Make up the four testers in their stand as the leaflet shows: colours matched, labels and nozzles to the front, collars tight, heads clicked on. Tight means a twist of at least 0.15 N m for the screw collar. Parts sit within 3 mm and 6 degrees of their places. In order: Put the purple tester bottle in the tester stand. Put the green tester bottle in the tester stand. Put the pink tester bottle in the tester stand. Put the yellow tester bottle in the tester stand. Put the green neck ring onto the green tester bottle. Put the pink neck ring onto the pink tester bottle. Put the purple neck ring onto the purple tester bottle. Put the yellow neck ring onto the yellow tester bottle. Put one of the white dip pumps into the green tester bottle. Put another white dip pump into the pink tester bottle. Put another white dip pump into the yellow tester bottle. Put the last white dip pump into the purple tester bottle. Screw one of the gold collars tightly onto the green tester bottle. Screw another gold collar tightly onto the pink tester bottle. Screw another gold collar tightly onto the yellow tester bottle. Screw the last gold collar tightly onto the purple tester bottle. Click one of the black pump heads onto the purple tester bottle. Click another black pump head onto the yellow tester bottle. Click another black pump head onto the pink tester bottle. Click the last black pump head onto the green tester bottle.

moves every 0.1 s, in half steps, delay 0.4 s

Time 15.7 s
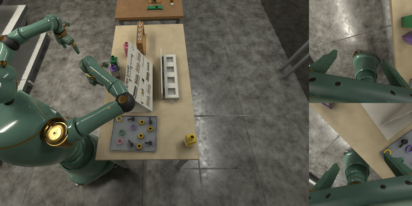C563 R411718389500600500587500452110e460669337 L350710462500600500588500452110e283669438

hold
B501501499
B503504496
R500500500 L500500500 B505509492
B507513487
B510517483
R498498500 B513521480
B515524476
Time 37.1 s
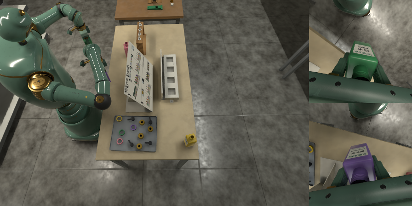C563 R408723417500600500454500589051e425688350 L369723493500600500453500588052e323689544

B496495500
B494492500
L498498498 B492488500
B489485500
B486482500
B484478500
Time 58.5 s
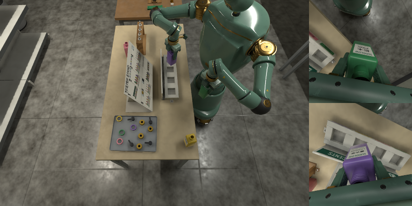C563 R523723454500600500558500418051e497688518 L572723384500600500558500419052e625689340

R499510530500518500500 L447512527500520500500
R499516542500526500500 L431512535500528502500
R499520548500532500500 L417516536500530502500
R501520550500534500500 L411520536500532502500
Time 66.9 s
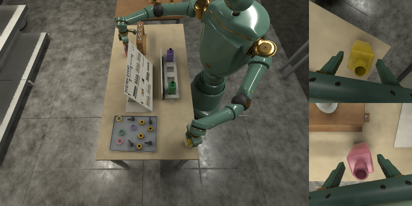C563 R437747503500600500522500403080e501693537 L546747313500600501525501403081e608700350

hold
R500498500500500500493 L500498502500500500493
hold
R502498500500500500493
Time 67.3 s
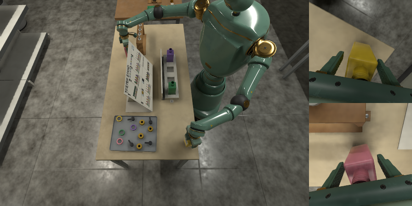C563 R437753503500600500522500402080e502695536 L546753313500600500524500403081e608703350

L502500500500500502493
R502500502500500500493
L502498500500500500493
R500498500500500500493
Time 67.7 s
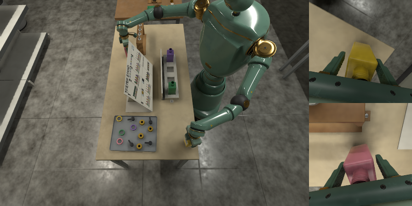C563 R437753503500600500522500402073e502695535 L546753313501600500524500403074e608703350

R500498500 L500500500500500500493
R500498500500500502493 L500500500
L500498500500500500493
R502498502500500500493
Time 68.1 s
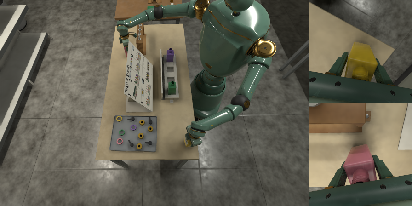C563 R437753503500600500522500402059e502695536 L546753313500600500524500403060e609703350

L502498500500500500493
hold
hold
hold
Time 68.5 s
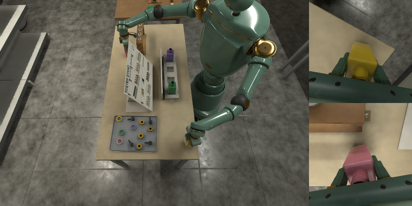C563 R437753503499600500522501402052e502695536 L546753313500600500524500403052e608703350

hold
hold
L502498502
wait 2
L500498500
hold
R500496500 L500494500
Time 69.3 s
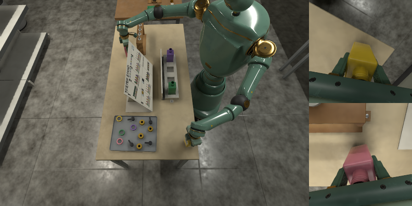C563 R437753503500600501522501402051e502695536 L546753313500600500524500403052e609703350

R500484500500498500500 L502484502500496500500
R500466498500494500500 L500468502500490500500
R502440500500490500500 L500444502500482500500
R502418502500486500500 L500426506500474500500
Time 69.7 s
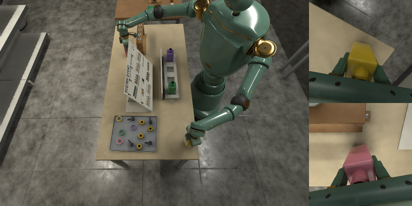C563 R437753503500600501522501402051e502695536 L546753313500600500525500403052e608703350

R502406504500484500500 L498432520500470500500
R502400504500482500500 L493448532502466500500
R500400502500482498500 L491460542502464500500
R502402500500482498500 L493470548502464500500
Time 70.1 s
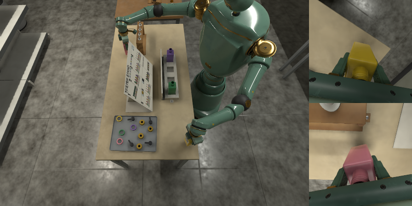C563 R437743503500600500527501404051e501691537 L546743314500600500535500406052e609700349

R508406498500478500500e500440498 L495480550502466498500
R516410498500474500500 L495482554500466498500
R530436503500472500500 L495480556500464500500
R542466503500468500500 L493478556502464500500
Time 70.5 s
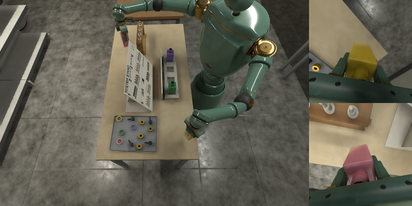C563 R437721503500600500540500408051e500681537 L545733321499600500558500418052e609696348

R548486503500466498500 L493478558502466500500
R552496503500464498500 L495480558502466500500
R554500503500464498500 L497480556502464500500
R556500503500464498500 L497480556502464500500
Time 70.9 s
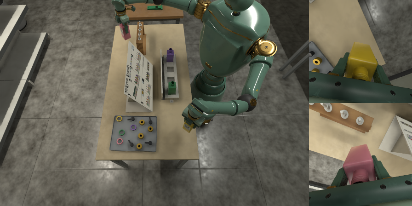C563 R442705503499600500558501418051e501670539 L543729332500600499577500437052e611694346

R554500503500464500500 L497480556500464500500
R552502503498464500500 L497480554500464500500
R550502503498464498500 L495480554502466500500
R548500503500466498500 L491478556502466500500
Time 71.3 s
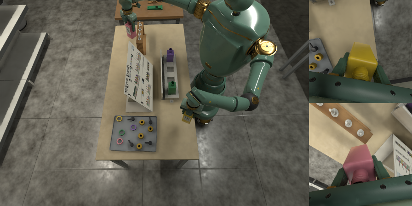C563 R453704504500600500578501437051e505670548 L542724345500600500592500460052e612689345

R550500503500466500500 L489478554500464500500
R552500503500464500500 L489478552500466500500
R552498505500464498500 L491480554502466500500
R550498505500464498500 L493480552502464500500
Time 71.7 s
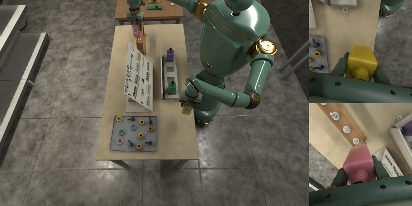C563 R464705504500600500592500461051e509671556 L541720357500600500599500485052e610683345

R548500505500466498500 L495480554500466500500
R544500505500466500500 L495480556500466500500
R544502505500464500500 L493482560500466500500
R544502507500464498500 L491484562500464500500
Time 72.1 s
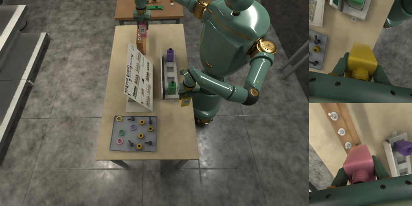C563 R475705505499600500599501487051e513672562 L538716369500600500599500513052e606677347

R542502507500466498500 L491488568500464500500e472478523
R540502507500466500500 L493490572502466500500
R540502507500464500500 L490494578502466500500
R540502509500464498500 L488498580500466500500
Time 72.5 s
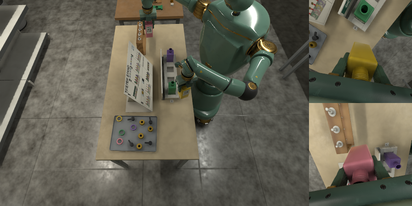C563 R485705506499600500599501515051e517673567 L537712381500600500592500539052e602670350

R540502509500464498500 L486498580500466502500
R540502509500466500500 L484496580502464502500
R540502507500468500500 L484496580502464500500
R538502505500470498500 L482498580500466500500
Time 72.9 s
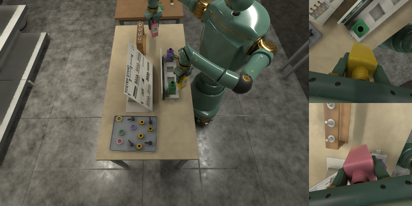C563 R494706508499600500591501541051e521673571 L534711398500600500578500562052e595664356

R528502505500476498500 L484498576500466500500
R516500504500486500500 L487496574500466502500
R508498502500494500500 L488496576502466502500
L490498578502466500500
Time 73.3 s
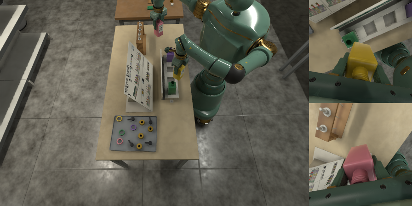C563 R502707510499600500578501563051e525674574 L531710415500600500559500581052e586658366

L490498580500466500500
L490498582500466502500
L486504578500466502500
L485512572502466500500
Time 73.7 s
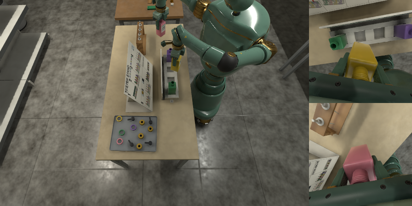C563 R505707510500600500571500570051e527675575 L528710432500600500535500594052e579653379

L489532550502476502500
L493554526500488502500
L498564508
L498564502
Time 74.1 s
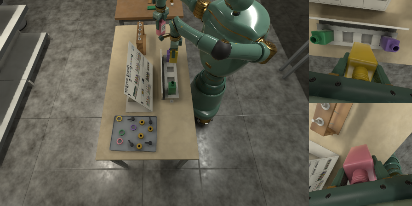C563 R505707510500600500571500570051e527675575 L525711450501600499509501600052e574650395

L500564500
L502562502
L502562500
L502560500
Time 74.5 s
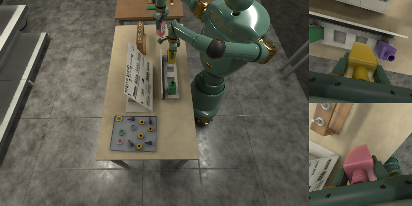C563 R505707510500600500571500570051e527675575 L523723455500600500500500600052e570655402

L502544500
L500526500
L500512500
L502502500
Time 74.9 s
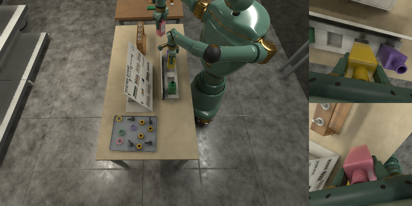C563 R505707510500600500571500570051e527675575 L523737455500600500500500600052e568663402

hold
hold
L500500500
L498502500
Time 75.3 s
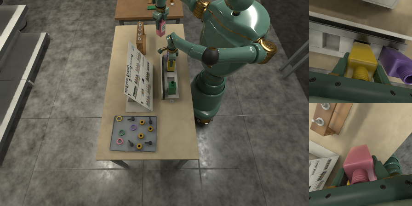C563 R505707510500600500571500570051e527675575 L523743456500600500500500600052e568668402

L498506500
L496508500
L496514500
L498518500
L500516500
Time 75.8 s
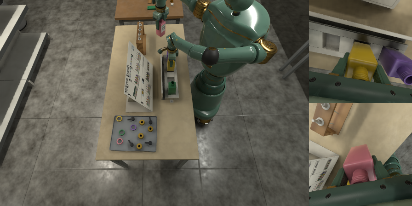C563 R505707510500600500571500570051e527675575 L523743455500600500500500600052e568668402

L498516498
L498516500
L498514500
L498510500500500502500
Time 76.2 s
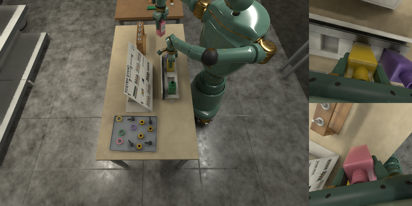C563 R505707510500600500571500570051e527675575 L522746455500600500500500600052e567671403

hold
L500502500
hold
hold
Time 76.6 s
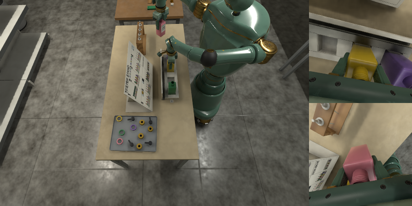C563 R505707510500600500571500570051e527675575 L522750455501600500500500600052e567673403

hold
L498498500500500500521
hold
hold
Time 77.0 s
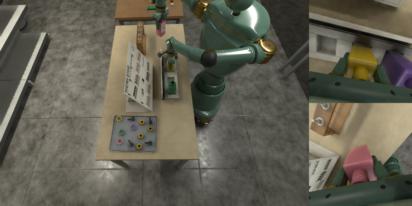C563 R505707510500600500571500570051e527675575 L522750455500600500500500600052e567673403

L502500500
hold
hold
L500492500
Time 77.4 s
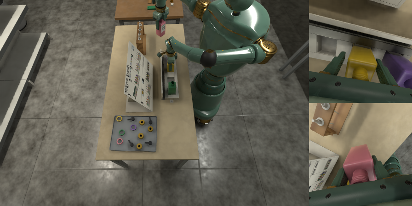C563 R505707510500600500571500570051e527675575 L522750455501600500500500600073e567674403

L498480500
L498456502
L500426500
L504410496
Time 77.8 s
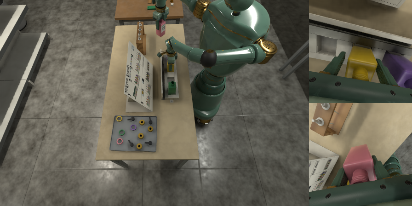C563 R505707510500600500571500570051e527675575 L522750455500600500500500600073e567674403

L512406488
L523422468500502500497
L537452441500504500507
L550478419500506498500
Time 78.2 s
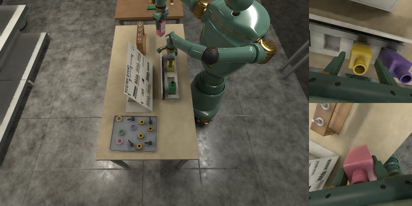C563 R505707510500600500571500570051e527675575 L521738455500600500500500600073e568668403

L554492411500506498500
R502498492500496500500 L552500411500504498497
R506500478500494500500 L550502409500504498500
R511500454500488500500 L548502407498506498500
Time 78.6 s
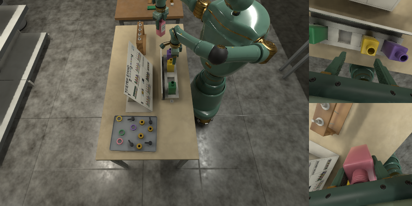C563 R505707510500600500571500570051e527675576 L527724446499600500502500600070e572656393

R515498430500480500500 L548500407498506498500
R520500414500476500500 L548502409500506498496
R524502408500474500500 L548504409500506498500
R528502407498472500500e442478417 L548504411
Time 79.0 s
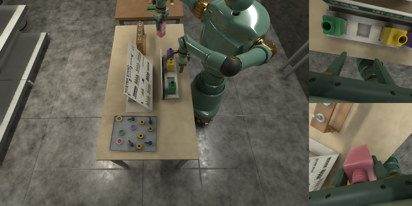C563 R506707507500600500569500573051e525674574 L538724427499600500506500600067e582654373

R526502402498472500500 L550500413498504498500
R524500400498472500500 L552498413498506498496
R522500398498472500500 L552500413500506500500
R522500400498472500500 L552502413500506500500
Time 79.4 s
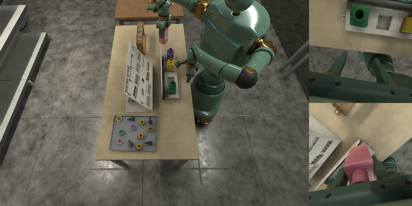C563 R510707488500600501554499584051e512671560 L548724407499600500511500599063e596655357

R526500402498472500500 L550500417498506498500
R526498404498472500500 L541498431498504498500
R524498404498472500500 L529498453
R522504402498472500500 L517500472500502498503
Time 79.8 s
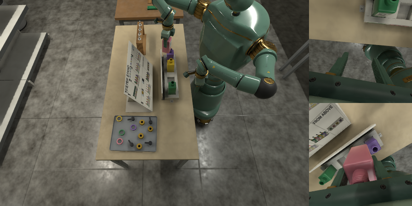C563 R515708466500600500535500594051e501667538 L559724388499600500515500599059e614658345

R522516402498474500500 L506500488
R518532420498480500500 L502500498498500500495
R507548454498488500500
R500560484498494500500
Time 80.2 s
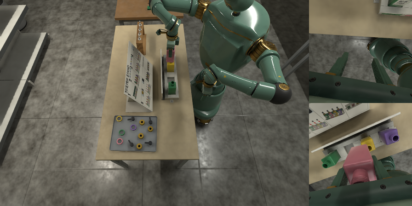C563 R521708445500600500514500599051e497665515 L567723375499600500517500598059e629661340

R498568498 L500498502
R500570500
R500568498
R500566500
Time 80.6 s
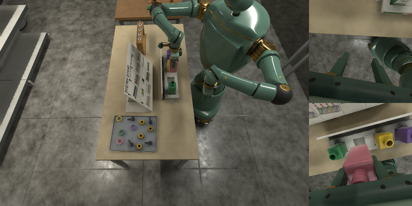C563 R524716430501600500501500600051e498667498 L567724374500600500518500598057e631661340

R500564500
R500554502e502538500
R502534502
R502518504
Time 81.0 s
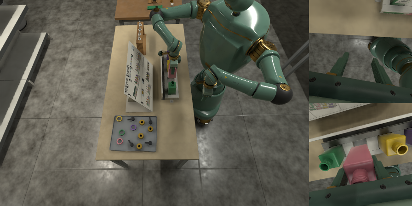C563 R523732430501600500501500600051e498676498 L567724374500600500518501598057e631661340

hold
hold
hold
R500498500
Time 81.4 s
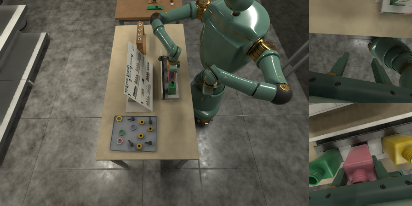C563 R524742430501600500501500600051e498683498 L567724374500600500518501598057e631661340

R498500500
R496504502
R494506502
R496510502
R498514500
R500516500
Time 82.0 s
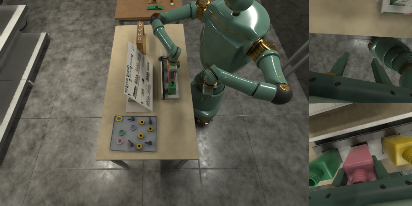C563 R523743430500600500501500600051e498684498 L567724374500600500518501598057e631661340

R502516500
R500516500
R500514500
R500508502
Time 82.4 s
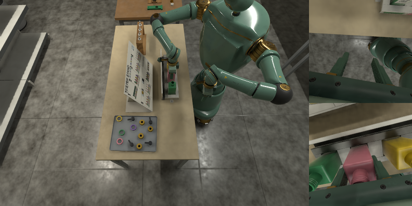C563 R522745430500600500501500600051e498685499 L567724374500600500518501598057e631661340

R500504502
hold
hold
hold
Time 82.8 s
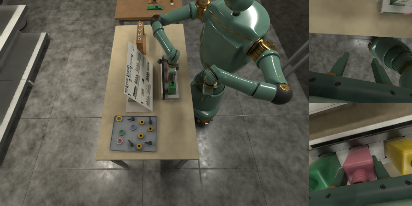C563 R522749430501600500501500600051e498687498 L567724374500600500518501598057e631661340

R500498500500500502521
hold
hold
R502500502
hold
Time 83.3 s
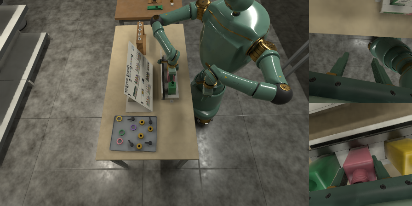C563 R522750430501600500500500600051e498688499 L567724374500600500518501598057e631661340

hold
R502492500
R502478500
R502454500
R500430500
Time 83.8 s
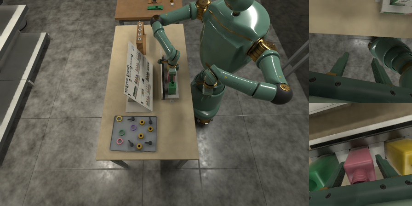C563 R522750430500600500500500600072e498688498 L567724374500600500518501598057e631661340

R500414504500500500503
R500404514
R497418538502500500493e495458534
R491448568
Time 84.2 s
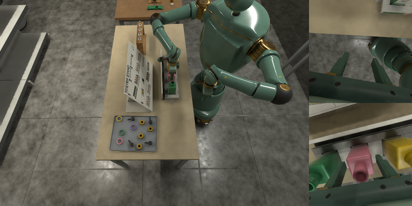C563 R523743430500600500500500600072e498685498 L567724374500600500518501598057e631661340

R484474588500500498493
R482492594
R484498594502500500493
R486496594
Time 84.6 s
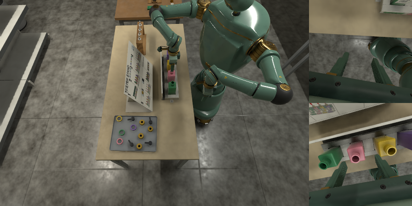C563 R522724436499600500500500600068e497674502 L567724374500600500518500598057e631661340

R490492580502500500493
R493492556
R495494532502500500492
R498498512
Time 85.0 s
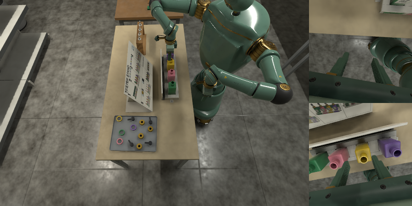C563 R518722456500600499500501600055e497672523 L567724374500600500518500598057e631661340

hold
hold
hold
B500501498
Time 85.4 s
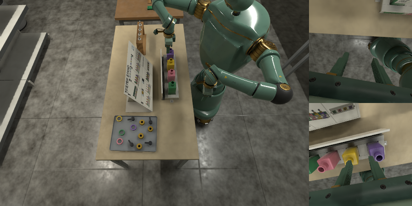C563 R517721467500600500500500600040e500671537 L567724374500600500518500598057e631661340

B500503493
B499507486
B499512479
B499516472
B499519464
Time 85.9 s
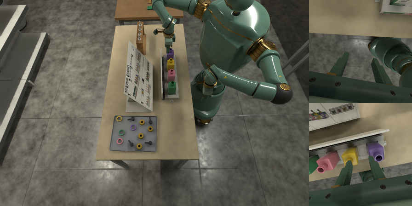C563 R517721467500600500500500600040e500671537 L567724374500600499518501598057e630661339

B499522458
B499527451
B500530445
B500533439
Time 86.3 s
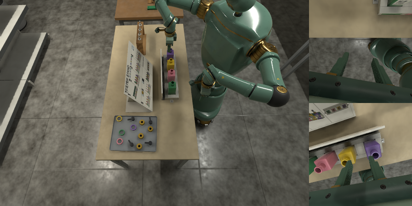C563 R519721470500600500507500600040e508671541 L564724374500600499524501597057e625661336

B499535436
B499537431
B500539427
B500541424
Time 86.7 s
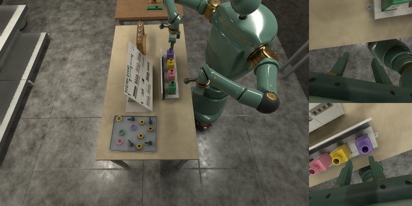C563 R526721476500600500521500598040e525671548 L556724375500600499538501592057e611661328

B499543421
B500544418
B500544418
B500544417
